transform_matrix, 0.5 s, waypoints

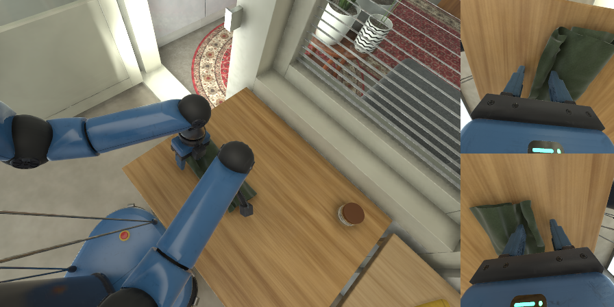R 429 -84 27, -14 0 -99, -99 0 14, 50. L 433 62 26, -14 0 -99, 99 0 -14, 50. Base. Camera 293 -200 679, 35 27 -90, 76 -65 9
right matrix: -0.001 -0.990 -0.140 0.429 -1.000 0.001 -0.001 -0.084 0.001 0.140 -0.990 0.027; gripper: 0.050
left matrix: -0.002 0.990 -0.142 0.433 1.000 0.003 0.003 0.062 0.003 -0.142 -0.990 0.026; gripper: 0.050
base: 0.000 0.000 0.000

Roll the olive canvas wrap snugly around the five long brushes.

right matrix: -0.001 -0.990 -0.140 0.421 -1.000 0.001 -0.001 -0.085 0.001 0.140 -0.990 0.019
left matrix: -0.003 0.990 -0.142 0.425 1.000 0.003 0.003 0.065 0.003 -0.142 -0.990 0.018
